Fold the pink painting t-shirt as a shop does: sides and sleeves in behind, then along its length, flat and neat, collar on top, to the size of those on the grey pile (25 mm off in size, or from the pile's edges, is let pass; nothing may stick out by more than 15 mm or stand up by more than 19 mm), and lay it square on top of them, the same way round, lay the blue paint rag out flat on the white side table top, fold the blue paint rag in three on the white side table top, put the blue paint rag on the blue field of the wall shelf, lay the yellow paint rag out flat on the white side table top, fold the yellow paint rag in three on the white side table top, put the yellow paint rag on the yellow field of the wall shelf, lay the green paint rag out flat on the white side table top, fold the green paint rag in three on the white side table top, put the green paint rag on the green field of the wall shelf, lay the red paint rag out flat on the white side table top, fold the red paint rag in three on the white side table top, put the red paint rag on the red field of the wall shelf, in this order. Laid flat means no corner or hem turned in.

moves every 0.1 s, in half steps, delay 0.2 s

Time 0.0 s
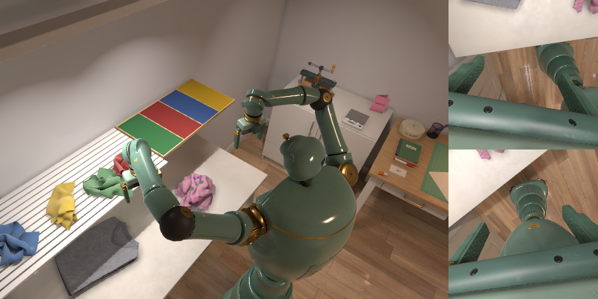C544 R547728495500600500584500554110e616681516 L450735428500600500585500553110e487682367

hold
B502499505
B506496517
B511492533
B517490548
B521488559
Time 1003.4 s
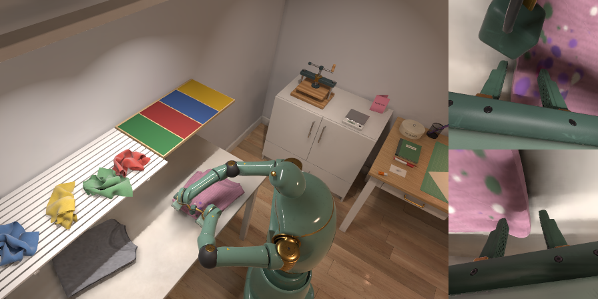C544 R467871515477588540443521421046e539815536 L499871492472586543558480579046e513799402

R494438490498500501505 L495438489498500501506
R502448511493500500500 L511448503491500501500
R507468526485500498500 L525470513484500501500
R508478535480500498500 L530478521482500502500
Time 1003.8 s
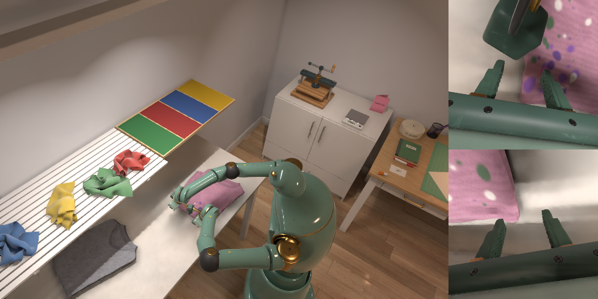C544 R464861512476589538443519420054e538809531 L498861488472587541558482580055e514791397

R508478535478502499500 L530478521482500502500e505454558
R508476532478502499500 L529476517481502500500
R508476532478500499500 L529476517479502501500
R508476532480500498500 L531478519480500503500
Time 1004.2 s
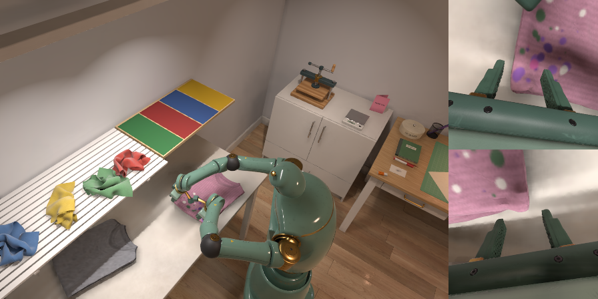C544 R466856519477594524443507418054e540808545 L504856492471591528558493581055e515781409

R510476531482502497500 L528480518482500502500
R507484519487502498500 L516486511
L507494503497500499500
hold
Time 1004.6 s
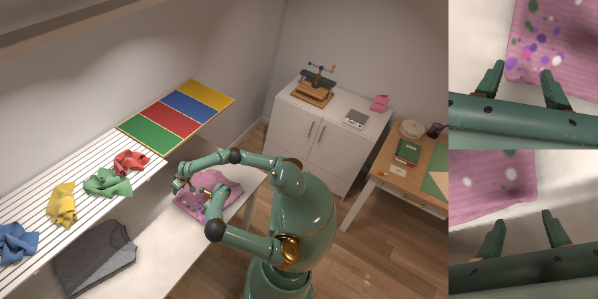C544 R467852525478597512442497419054e542807553 L509852496470594518559503581055e518776418

hold
hold
hold
hold
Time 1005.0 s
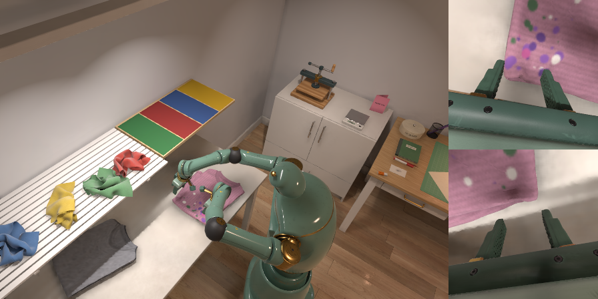C544 R467852525478597511442496419054e543807554 L509852496470594517559504581055e518775419

L499500498
hold
L500498500
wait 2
R502506496504500502503 L497506499503500501500
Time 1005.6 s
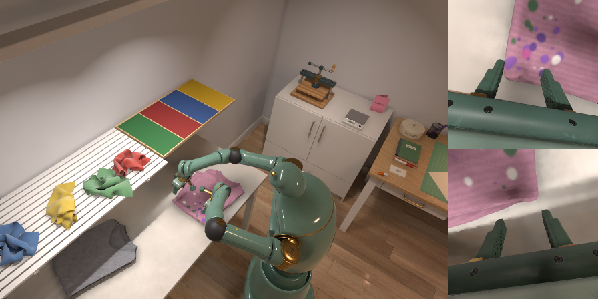C544 R467852525478597511442496419054e543807554 L509852496470594517559504581055e518775419

R504516491508500505509 L491516496507500503504
R504530483512498504500 L484528493509500504500
R505538478516498507506 L479536492512500504500
R506540475517500508500e497514483 L476538491513500506500
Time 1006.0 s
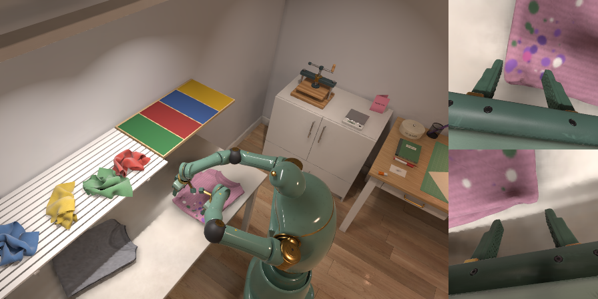C544 R468855524476596515442498418063e543808554 L507855495469593520559502581059e517777418

R505540474516500511504 L478538490516500507500
R503542479515500509500 L481540493513500506500
R503544482513500506500 L485542495510500505503
R501546490 L491546496507502503500
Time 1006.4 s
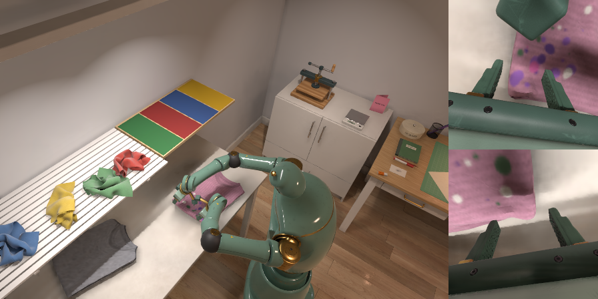C544 R469865518470591528442506418073e542813549 L502865493465589530558495581059e514787411

R500546493 L495548496503500501496
R501538497 L497540499
R503526501500500500490 L501526502500500500487
R506512506 L504510502
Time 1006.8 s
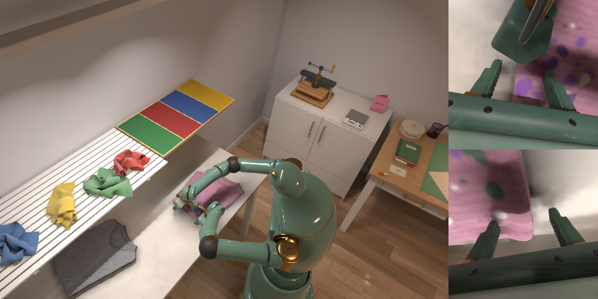C544 R468874517469590531442508419073e542817546 L500874493464588533559494581062e513794410

R507506507500500500489 L505502504501500502479
R509506511 L507502507
R509506511498500501489 L507502507500500500492
R510506513 L507500507
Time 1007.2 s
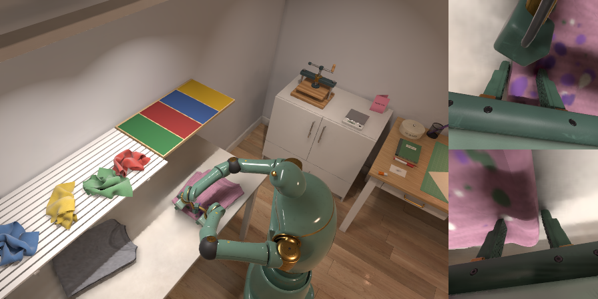C544 R470876518469590531442508419052e542819547 L501876494464587534559493581041e513797411

R507506512500500500490 L505502508497500499490
R508506514 L506502510497500499490
R508506514499500498490 L505502508500500500492
R508506514499500498490 L505502508
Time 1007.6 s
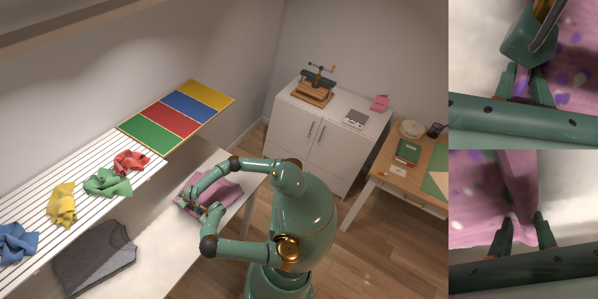C544 R471876520468589532442508419031e543819550 L502876495464587533559494581023e513797413

R507506512497500499490 L505502508500500500492
R508504514499500498490 L506502510499500498492
R508506514500500500493 L505502508499500498497
R505502511 L503498505
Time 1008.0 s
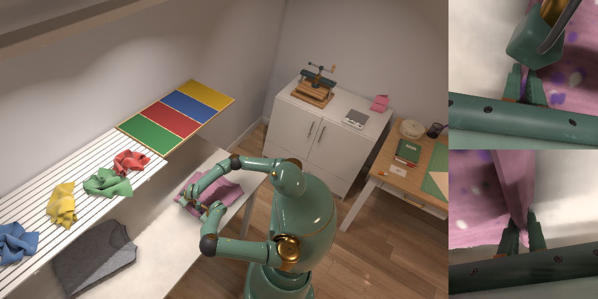C544 R472876522468590531443507418014e544819553 L503875497464587534559493581009e513797414

R503500508499502498495 L502494503
R502498503 L501492502
R501496502 L500492500
L500494500
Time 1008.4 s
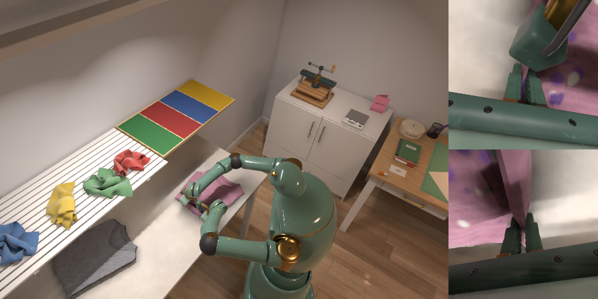C544 R473875524468590531442507419007e545819555 L503875498464587533559493581008e513797415

hold
L502498499
hold
R503500501 L500498500
R504490502 L502488503498502501500
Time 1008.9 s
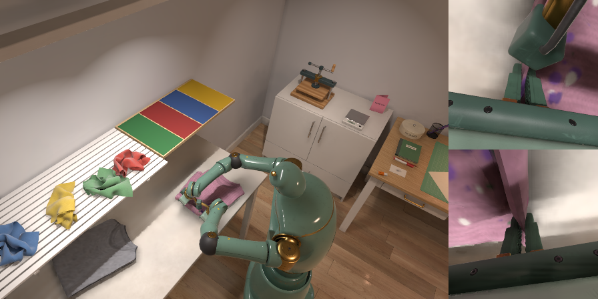C544 R473874524468590531442507419007e545818555 L503874498464587533559493581007e513796415

R506474506500502500500 L506474506
R508454509501504502500 L512458509501504502500e504466502
R512440511501506502500 L515442512501506502500
R511436514501508502500 L515436517501508502500
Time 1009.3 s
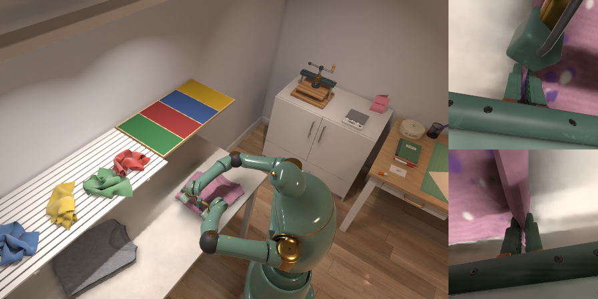C544 R474869525468589531441507420007e545816557 L504868499464587534560494580007e514792415

R510440515 L513440518501508502500
R509438518501504502500 L514440519
R512440519499502503500e508460524 L517442520499500503500
R514440522499500503500 L519440523499498506500
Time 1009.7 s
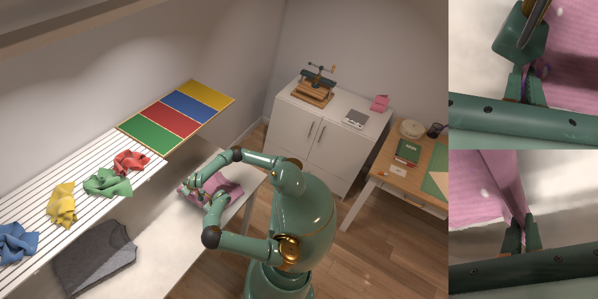C544 R476856528468589533438507422007e546808561 L507855503465586536564494577007e515783416

R515442521499498503500 L521442522499496506500
R514442519499498506500 L520442525498496504500
R515442521499498506500 L519442523498498504500
R517444523499496503500 L520442525499498506500
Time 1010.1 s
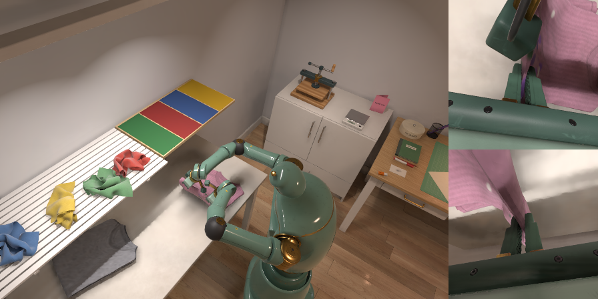C544 R479845532465588532438505421007e548802566 L511844507461585535562497578007e518776420

R515444521499496503500 L520442525499498506500
R515442521499498506500 L521440522499498506500
R515440521499498506500 L519438519499496506500
R515438517 L518438517
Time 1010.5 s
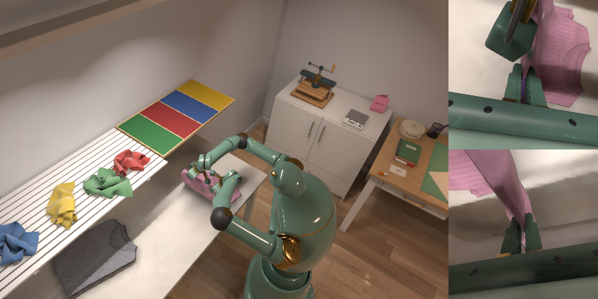C544 R483831537461587530440501420007e553794573 L515830513457584533561500579007e524765427

R513436513501498502500 L515438517
R512436511 L516438514501500502500
R512438511501500502500 L515438512
R512436511 L513436513501500502500
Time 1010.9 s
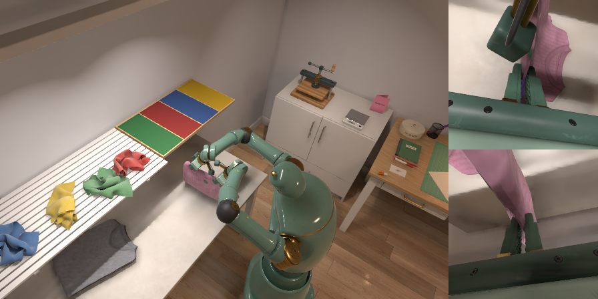C544 R486818540459586530442501419007e556787576 L519816517455584532560501580007e530757430

R511436510501500502500 L511436514
R510438513 L513436513501498502500
R510438513501498502500 L515434512
R512436511502498503500 L513434513502500503500
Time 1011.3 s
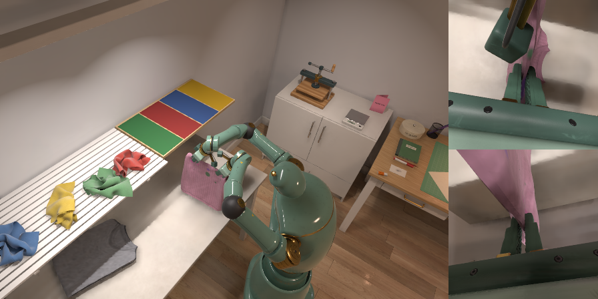C544 R488806542459586530442501419007e558781576 L521804520455583533560501580007e533753431

R509440511 L513438513
R507454507 L509452511501498502500
R506468506 L506466506
R504482502501500502500 L504482502
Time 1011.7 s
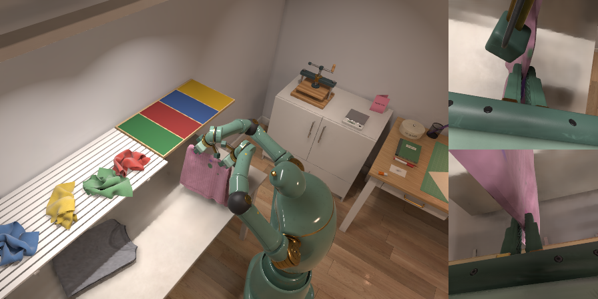C544 R490793545457585530442500418007e561773576 L523791523453582533559501581007e538748433

hold
hold
hold
hold
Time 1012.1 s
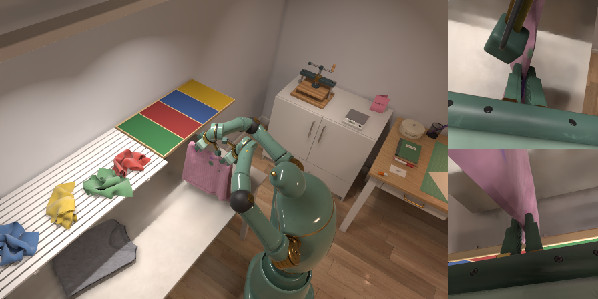C544 R490790545457585531442501418007e562771575 L524788523453582533559501581007e540747434

hold
hold
hold
hold
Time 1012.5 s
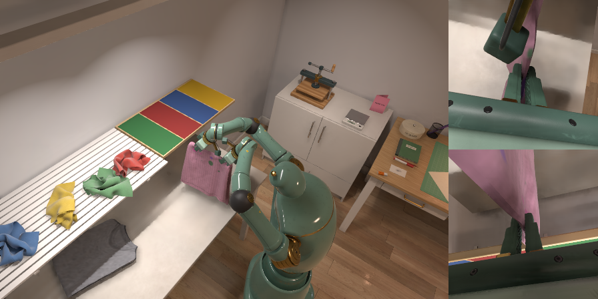C544 R490790545457585531442501418007e562771575 L524788523453582533559501581007e540747434

hold
hold
hold
hold
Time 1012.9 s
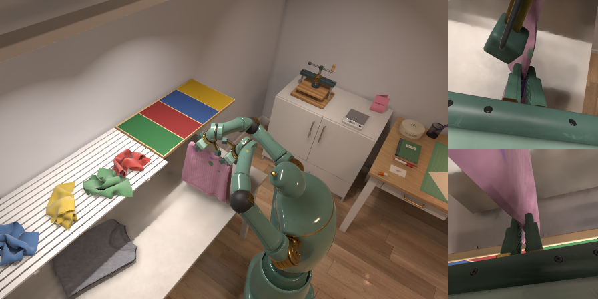C544 R490790545457585531442501418007e562771575 L524788523453582533559501581007e540747434

hold
hold
hold
hold
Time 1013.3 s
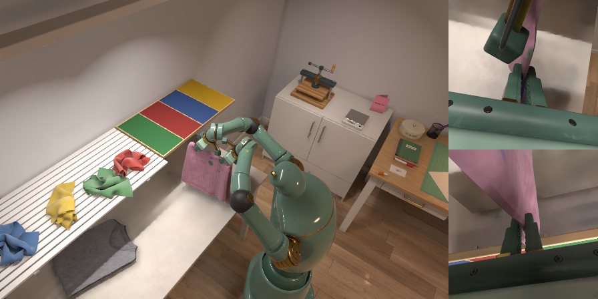C544 R490790545457585531442501418007e562771575 L524788523453582533559501581007e540747434

hold
hold
hold
hold
hold
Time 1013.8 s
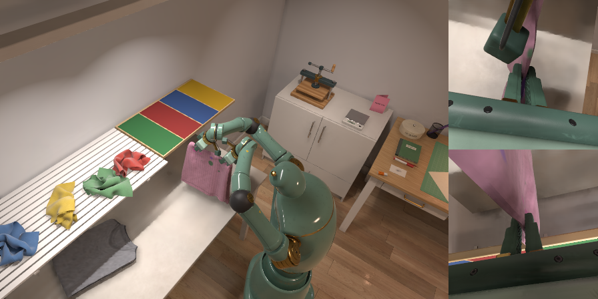C544 R490790545457585531442501418007e562771575 L524788523453582533559501581007e540747434

hold
hold
R502498499498500497500
R505496497494500494500 L502496496
R507494496492500491500 L506494494
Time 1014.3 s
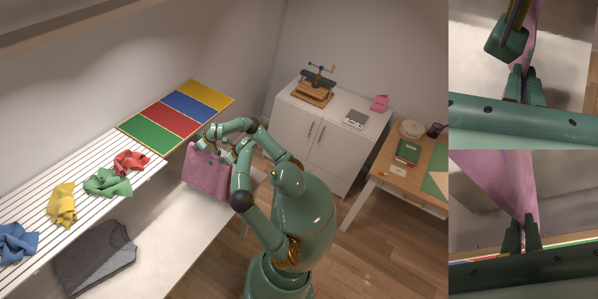C544 R490790545457585531442501418007e562771575 L524788523453582533559501581007e540747434

R510492496489500486500 L507492493499500498500
R511492495488500484500 L507490493
R510494494488500484500 L507492493499500498500
R510494494488500484500 L507494493
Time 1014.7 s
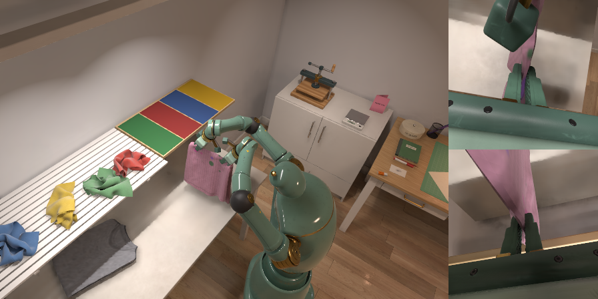C544 R492789545467591523442500418007e562768573 L525787522454582533559501581007e541746433

R508492495489500483500 L507494493499500498500
R508492495489500483500 L508492495
R510492496488500484500 L507492493499500498500
R510492496490500487500 L506494494
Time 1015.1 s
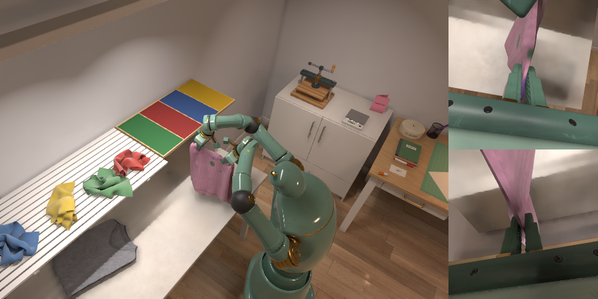C544 R494788543479597515442500418007e561765570 L526786521455583532559501581007e541745432

R505494497493500493500 L505496497
hold
R502498499499500498500
hold
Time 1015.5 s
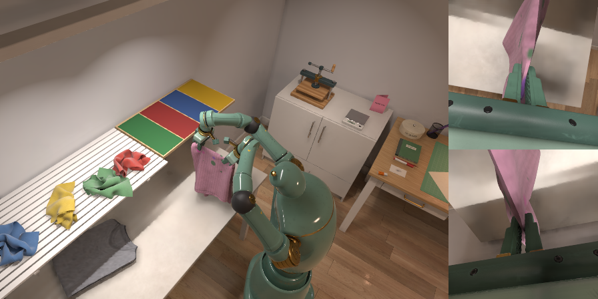C544 R495787543485598510442500418007e561764569 L527785520455584532559501581007e542745432

hold
hold
hold
L503498498
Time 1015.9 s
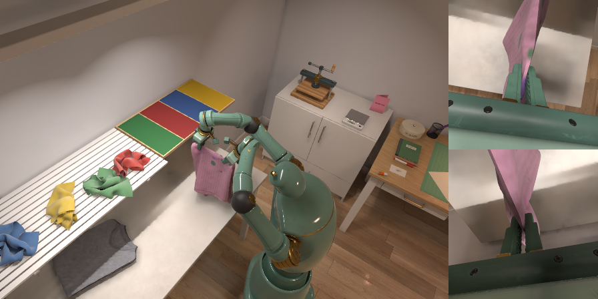C544 R495787543486599510442500418007e561764568 L527785520455584532559501581007e542745432

hold
hold
hold
hold
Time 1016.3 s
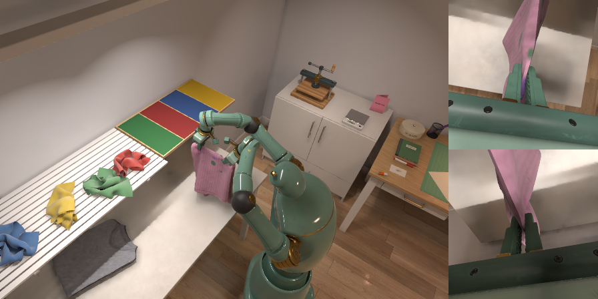C544 R495787543486599510442500418007e561764568 L527785520455584532559501581007e542744431

hold
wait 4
R500500500502500503500 L501500497499500498500
R497502499504500507500 L500502496498500497500
R494504499506500510500 L498502497498500497500
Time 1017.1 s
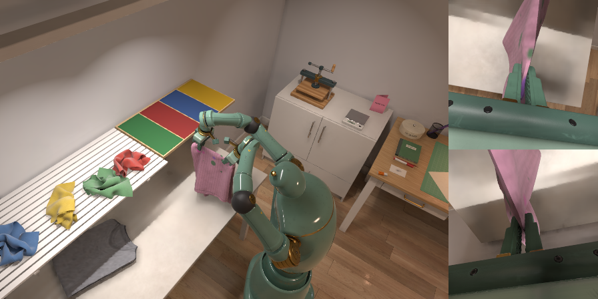C544 R495787543486598510442500418007e561764568 L527785520455584532559501581007e542744431

R494506499508500514500 L493502497497500495500
R493506500511500517500 L493504497497500495500
R492506498512500516500 L493506497497500495500
R492504498511500514500 L494504494497500495500
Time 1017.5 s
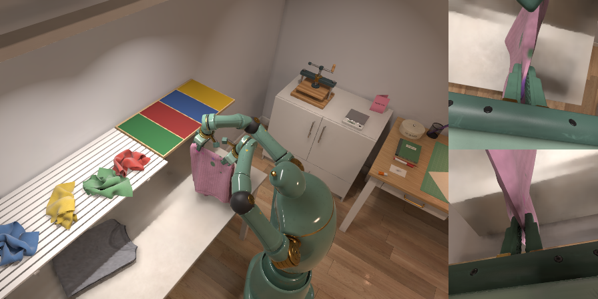C544 R493788543477596516442500418007e561765570 L526786520458586530559500581007e541745432

R493504497510500515500 L496502493497500495500
R494504499507498512500 L498502497497500495500
R497502499505498508500 L499502498
hold
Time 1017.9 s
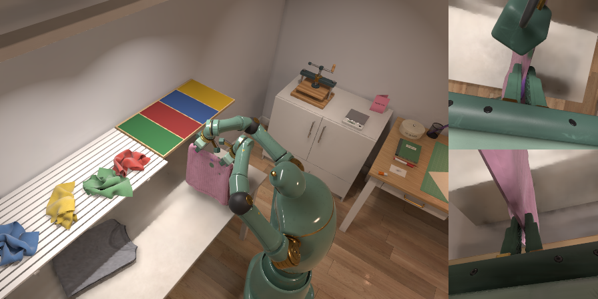C544 R491790542466591524442500418007e561768572 L524787519462588528559500581007e539747432

hold
hold
hold
hold
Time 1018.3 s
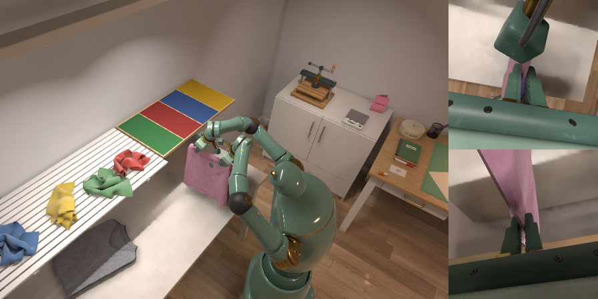C544 R491790542464590525443500418007e561769573 L524787519463588528559500581007e539747432

hold
hold
B498496500
B496491500
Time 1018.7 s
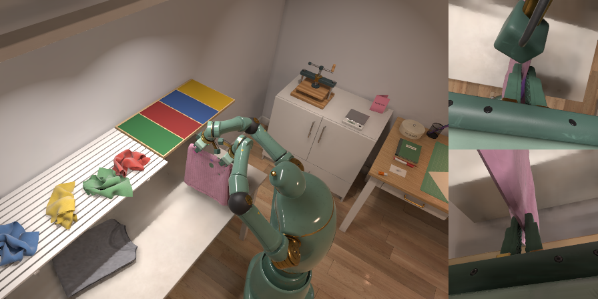C544 R491790542464590525443500418007e561769573 L524787519463588528559500581007e539747432

L505498504 B494486500
B492481500
B490477501
B488473501
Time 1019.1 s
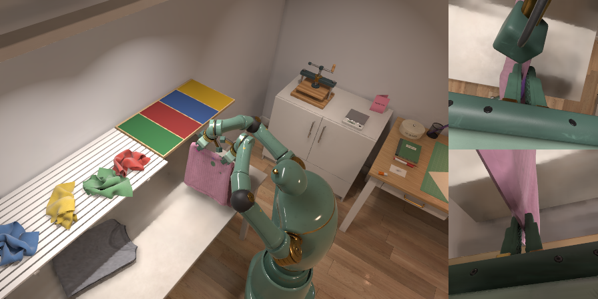C544 R494790547465590525443500418007e563769576 L527787523463588528559499581007e541747435

B486469500
B484465500
B483462501
B482458501
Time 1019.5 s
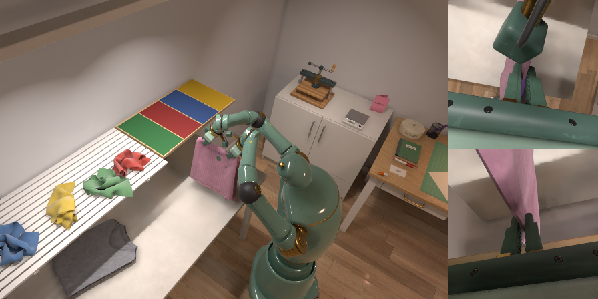C544 R503790559464590525443500418007e573769590 L536787536463588528559499581007e551747449

B481456501
B480455500
B479453500
B479452501
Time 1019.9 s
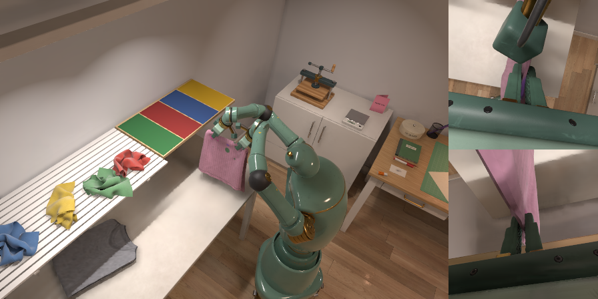C544 R513790574464590525443500418007e582769602 L546787550462588528559499581007e560747461

B479451501
B479451501
B479452501
B479454501
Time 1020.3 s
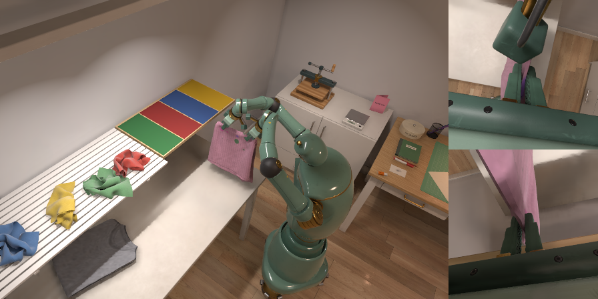C544 R528790595464590524443500418007e598769625 L561787571462588528558500581007e577747485

B480455501
B482457500
B483460500
B484463501
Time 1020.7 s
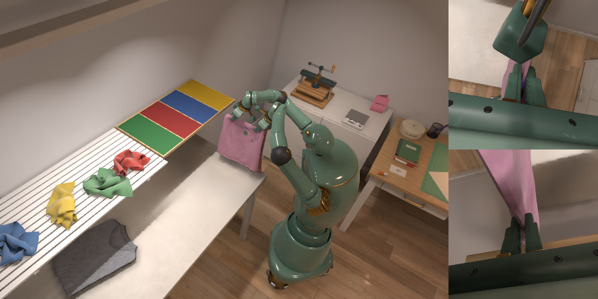C544 R540790610464590524443500418007e608769639 L572787587462588527558500581007e587747498

B485466501
B487471500
B489475500
B490479500
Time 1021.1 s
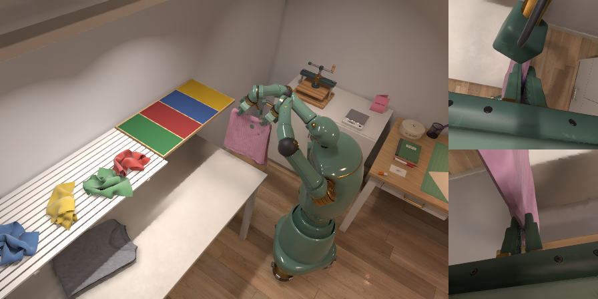C544 R549790624464590524444500417007e618769654 L582787601462588527558500581007e597747513

B492483500
R501498497 B495487500
B497493500
L498500497
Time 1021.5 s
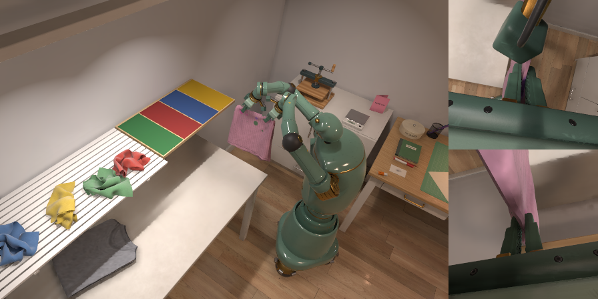C544 R555790632464590524444500417007e624769662 L588787609462588527558500581007e603747521

hold
hold
hold
hold
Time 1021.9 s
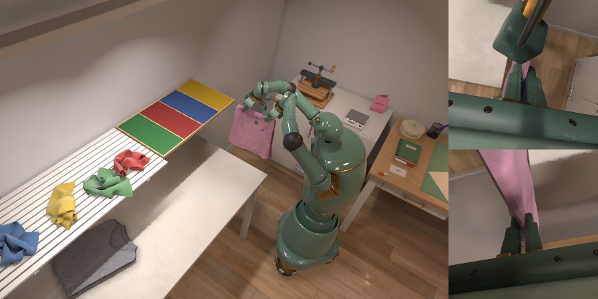C544 R555790633464590524444500417007e625769664 L588787609462588527558499581007e604747523

hold
hold
hold
hold
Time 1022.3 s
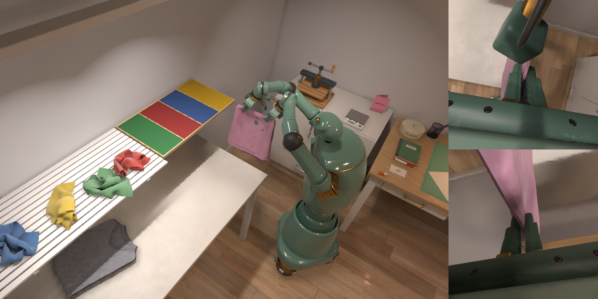C544 R555790633464590524444500417007e625769664 L588787609462588527558499581007e604747523

hold
hold
hold
hold
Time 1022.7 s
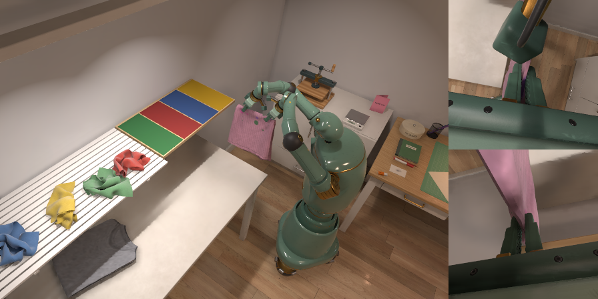C544 R555790633464590524444500417007e625769664 L588787609462588527558500581007e604747523

hold
hold
hold
hold
